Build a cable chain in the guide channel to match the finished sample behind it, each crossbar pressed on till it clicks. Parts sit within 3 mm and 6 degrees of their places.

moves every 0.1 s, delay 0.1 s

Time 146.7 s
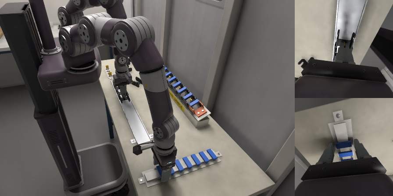C535 R511658355500600500465500594049e487538377 L464656474500600500406500465004e457530479

R499499500500500500490
R499496501500500500490 L498497501
R498486501500500500490 L498489501
R496476505500498500500 L500482507
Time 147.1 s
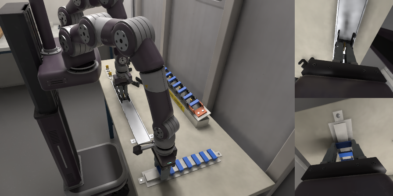C535 R511658355500600500465500594047e487538377 L464656474500600500406500465011e457529479

R491470519500494500500 L505481525
R486470536500489500500 L511484543
R481479552500484500500 L515491555499501500500
R479490557501483501500 L514498555500502500540
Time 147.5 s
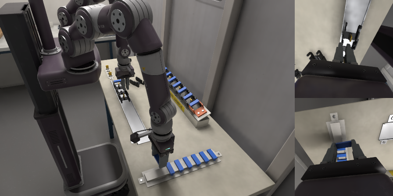C535 R508646362501600499456501590047e485525383 L468648483500600500406500465011e459522488

R483496542501487501500 L510500541501501500540
R489499524501492500500 L506500525501500500540
R491500517501494500500 L504501517501500500524
R491500517501495500500 L504501517
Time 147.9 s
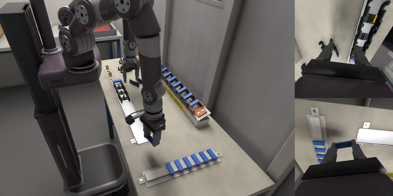C535 R502644381500600499440501580047e486519391 L474647501499600499406499466063e465521503

R491499519500495500500 L504500519
R491499519500494500500 L504500520500501500500
R490499522500493500500 L505500523
R485499536500488500500 L510500537500501501500
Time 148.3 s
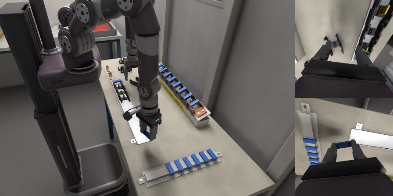C535 R498644389500600500432500574047e487518396 L477647509500600499405499467076e467521513

R480499550500483500500 L515500552499501502500
R476498558500481500500 L517500562499501501500
R474498562501481500500 L518500564500501500500
R473498562501480500500 L518500563501502499500
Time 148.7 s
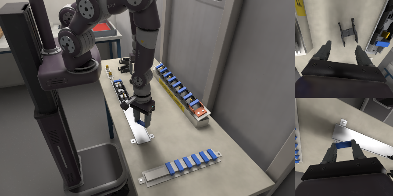C535 R491644408500600499418501558047e491517409 L483647528498600497405497469076e467523528

R473498562501480500500 L519500560
R473498562502480500500 L517502554501501499500
R472498563502480501500 L513505545
R472499563502480501500 L509510530502501499500
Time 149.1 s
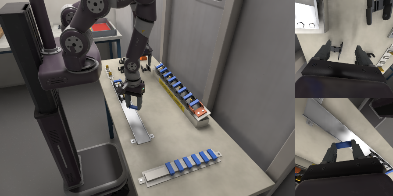C535 R481643435501600498405501531047e492517438 L492648554498600496404497471076e465528545

R472500563502480501500 L505512515504501499500
R474501563502480501500 L502508504
R475502562502480501500
R476502561502480501500
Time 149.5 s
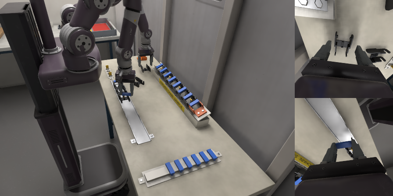C535 R469643462501600498400501502047e476517470 L494653563499600499404499472076e465534549

R477502559501481501500 L500499499
R479505554501483501500
R482508545501485501500 L500499499
R489511529501490501500
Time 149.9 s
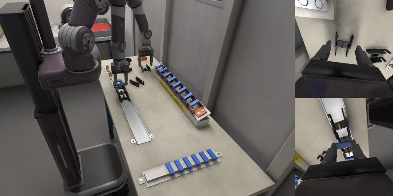C535 R459645488501600499403500474047e458518486 L495653563499600500404499472076e465534549

R495512514501495500500
R499508504
hold
hold
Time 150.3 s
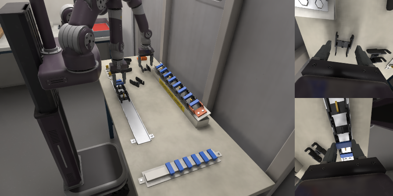C535 R456650496500600499406500465047e454523491 L495653563499600500404499472076e465534549

hold
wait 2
R500500498
hold
hold
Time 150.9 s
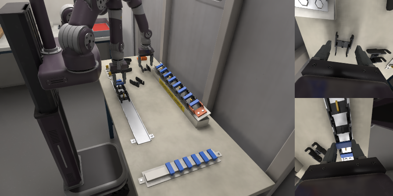C535 R457650496500600500406500465047e454523491 L495653563499600500404499472076e465534549

hold
L499500499
R500500498 L499502499
R500501497 L500504498
L501504497
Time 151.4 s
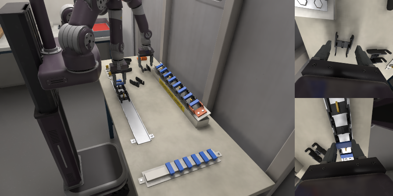C535 R457650496500600500406500465047e455523491 L495654563499600500404499472076e465534549

R500501498 L501504496500499499500
R500502499 L500503497
R500503499 L499503498
R500503498 L499503499
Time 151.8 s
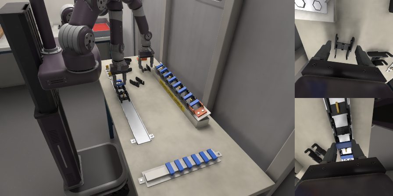C535 R457651495500600500406500465047e455524491 L495656562500600500404500471076e466536549

R500504498 L499504499
R500499499500500500500 L500499499
R500499498
hold
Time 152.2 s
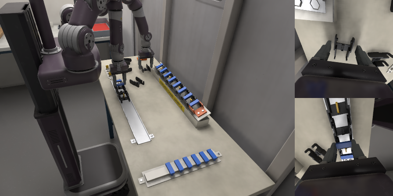C535 R457651495501600500406501465047e455524491 L495657562500600500404500471076e466537549

hold
hold
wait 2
R499500499
hold
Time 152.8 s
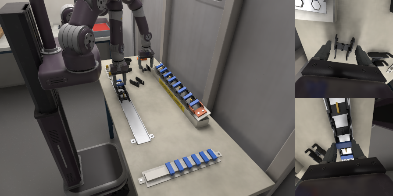C535 R457651495501600500406501465047e455524491 L495656562500600500404500471076e466537549

R498501498 L499499499
hold
R498502498500501501500
R498503498
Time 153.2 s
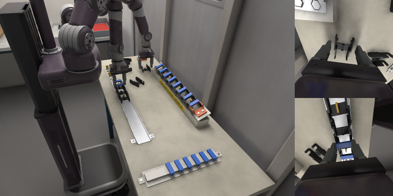C535 R457651495501600501406501465047e455524492 L495656562500600500404500471076e466537549

R499505498499500501500
R499499499500500500500
R500496500
R500497499500500500500
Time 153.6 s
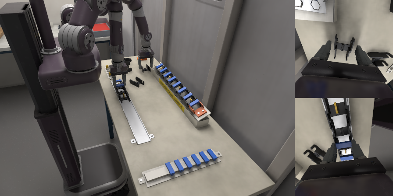C535 R457651495501600501406501465047e455524491 L495657562500600500404500471076e466537549

hold
hold
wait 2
R499500498500499500500
hold
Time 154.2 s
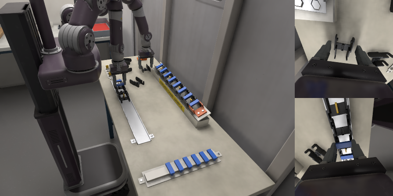C535 R457651495500600500406500465047e455524491 L495656562500600500404500471076e466537549

R499502498
R499503499
R499503499
R499503499
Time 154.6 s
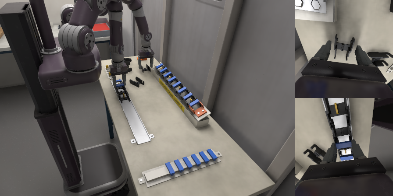C535 R457652495500600500406500465047e455525492 L495656562500600500404500471076e466537549

R499503499
R500503499
R500504499
R500499499
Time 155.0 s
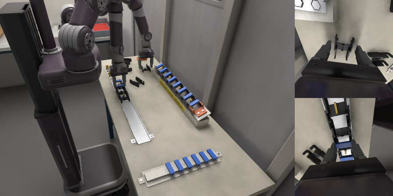C535 R457653495500600500407500465047e455526492 L495656562500600500404500471076e466537549

hold
hold
hold
hold
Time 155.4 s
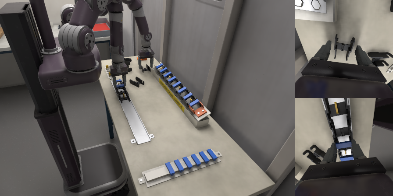C535 R457653495500600500407500464047e455526492 L495657562500600500404500471076e466537549

hold
R499499499500500500517 L500503499
L500507499
R500500499 L500506500
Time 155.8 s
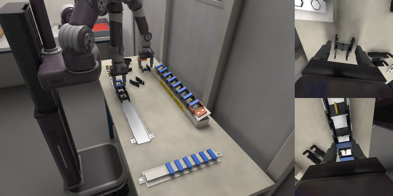C535 R457653495500600500406500465064e455526492 L495658562500600500404500471076e467538549

L500503500500501500460
L499500499500501500460
L499499499500500500460
L499499499500500500490
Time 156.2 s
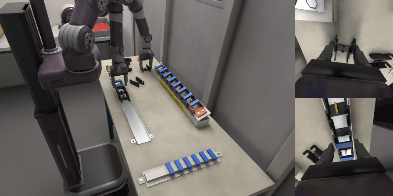C535 R457654495500600500406500465064e455526492 L495659562500600499404500472055e467539549

R500497498 L500497499501500500490
R501490495500501500500 L500487498501500500490
R503483488500503500500 L499475495500502499500
R511483471500509500500 L497465485500512500500
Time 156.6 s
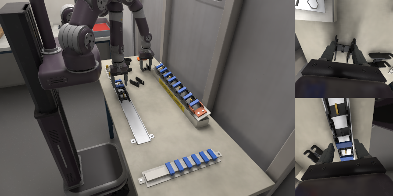C535 R457652494500600500406500465064e455525491 L495657562500600500404500472054e466537549

R520488454500515500500 L494461473500522501500
R525494444500518500500 L492472464500529501500
R527499441500519500500 L490488461500533501500
R527501441499519500500 L489498461499535501500
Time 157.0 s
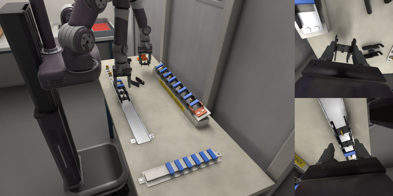C535 R464646477500600501401500484064e467519480 L493643552500600500400500500054e464523541

R526501440499519499500 L489501460499535500500
R526500440499520499500 L489500460499535500500
R527499441499520499500 L488499459500535500500
R528499442498519499500 L488499458500535500500
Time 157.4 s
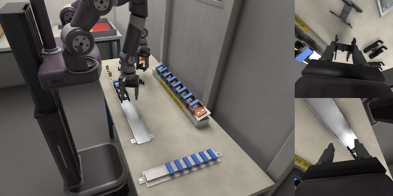C535 R476647452499600501401499513064e487521456 L489643536500600500413500550054e465520531

R528500442498519499500 L488499459499535500500
R527500443498519499500 L489500461499535500500
R527500443498520499500 L489501461500535501500
R527500444499520500500 L490500461500534500500
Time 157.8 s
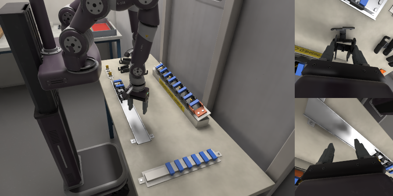C535 R488647426499600501408499540064e494520425 L484643518500600500451500587054e465518518

R528499445499519500500 L489499461499534500500
R529499445498519499500 L489499461499535500500
R529500445499520499500 L489499461500535500500
R529500443500520500500 L489499462500535500500
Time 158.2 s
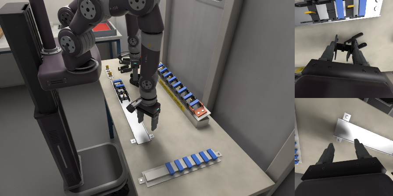C535 R499647402499600500424499565064e492520405 L479643501500600500500500600054e463518504

R528500440499519500500 L488499462499535500500
R527501440498519500500 L487499460499535501500
R526502443499519499500 L487500459500535501500
R523504450499517499500 L489501460500535500500
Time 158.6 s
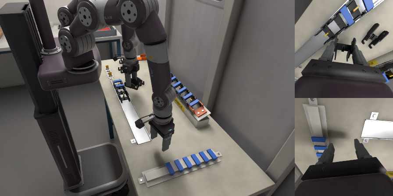C535 R512648377499600501446499584064e489526391 L474643484500600500551500586054e459517491

R518508459499513500500 L490501462499534500500
R511512475498508500500 L490503467499530500500
R504514489498504499500 L491507472499526500500
R501509497 L494512482499518500500
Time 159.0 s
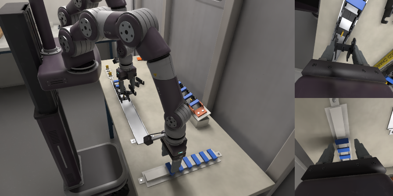C535 R519652359499600501463499593064e490536382 L470644468500600501586500552054e454519478

L496515490499510500500
L498510496
hold
hold
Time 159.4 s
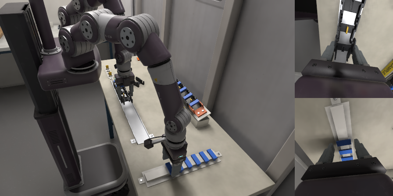C535 R520654358500600500464500593064e490538382 L469649462500600500594500535054e454524474

hold
hold
hold
R498499501 L498499502
hold
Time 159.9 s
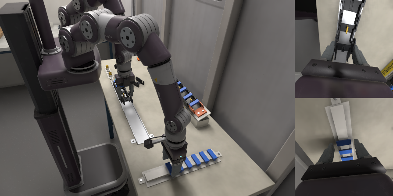C535 R520654358500600500464500593064e490538382 L469649462500600500593500536054e454524474

L498499501
R499498501
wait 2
L499500499498500499500
L499501498496501498500
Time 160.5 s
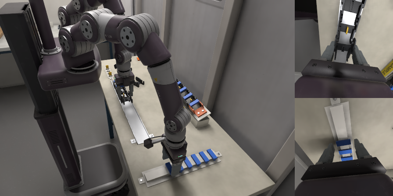C535 R520654358500600500464500593064e490538382 L468649463500600500593500536054e454524474

L500501500
hold
L499501501
L498502501
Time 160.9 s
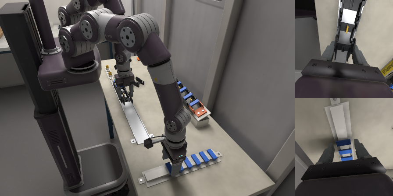C535 R520654358500600500464500593064e490538382 L469650462501600496594500535054e454524474

L498503501
L498504501
L498505501
L498505500
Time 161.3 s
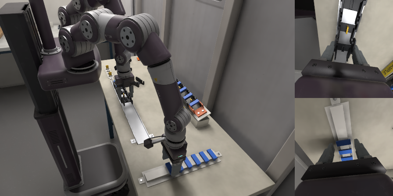C535 R520654358500600500464500593064e490538382 L469651462501600496594500535054e455526474

L498505501
L498505502
L499505501
L499505500
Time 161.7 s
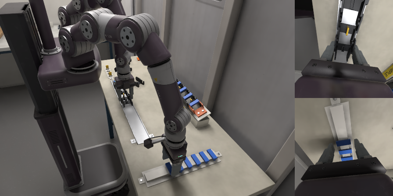C535 R520654358500600500464500593064e490538382 L469654462501600496594500535054e455528473

L498505501
L498505501
L498505501
L499504501
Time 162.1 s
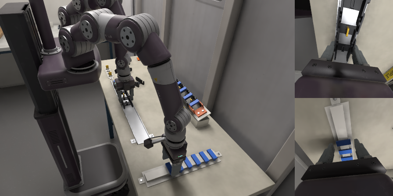C535 R520654358500600500464500593064e490538382 L469656462501600496594500535054e456531473

L498503501
hold
hold
L499500501500500500500
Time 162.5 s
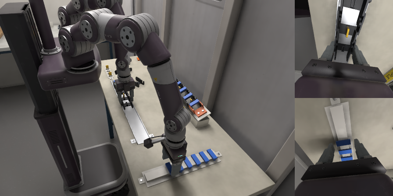C535 R520654358500600500464500593064e490538382 L469657462502600496594500535054e456532473

hold
L498500501
hold
L498499501
hold
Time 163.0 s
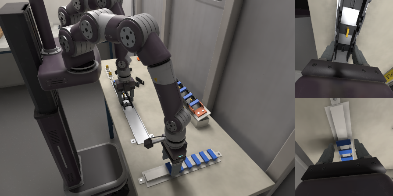C535 R520654358500600500464500593064e490538382 L469657462502600496594500535054e456532473

hold
hold
hold
L499500501500500500521
hold
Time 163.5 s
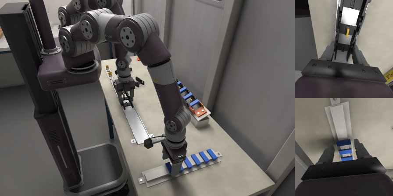C535 R520654358500600500464500593064e490538382 L469657462501600496594500535054e456532473

hold
hold
L498496501
L497489501
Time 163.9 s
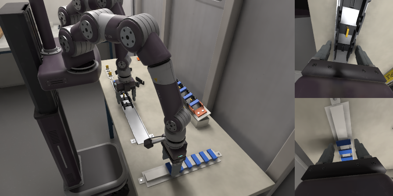C535 R520654358500600500464500593064e490538382 L469657462501600496594500535075e456532473

L495482508501496500500
L495477522502490501500
L494479537502483501500
L492488549501476501500
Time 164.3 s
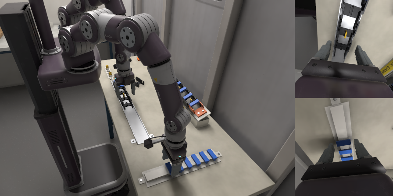C535 R520654358500600500464500593064e490538382 L468648470501600498588500548075e456522479

L491495557501472501500
L490499562501469501500
L490500565500468501500
L490501565500468500500
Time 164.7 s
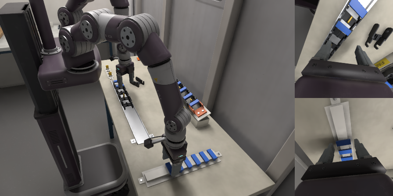C535 R520654358500600500464500593064e490538382 L467646492500600500563500577075e457520492

L490502565500468500500
L488501565501468500500
L487500565501468500500
L488501565501468500500
